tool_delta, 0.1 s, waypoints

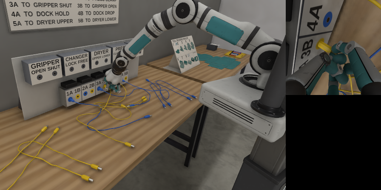R -165 530 1121, -34 87 37, 24 46 -86, 27, tips 0 28 99, 8 -3 143, 16 22 108, -5 7 144, 14 5 118. Base. Camera 593, 4 45 89, 100 -9 0

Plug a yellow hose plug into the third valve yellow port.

R500501498501499500501t500499501i482504488m500500500r509483487l500500499 B500500500
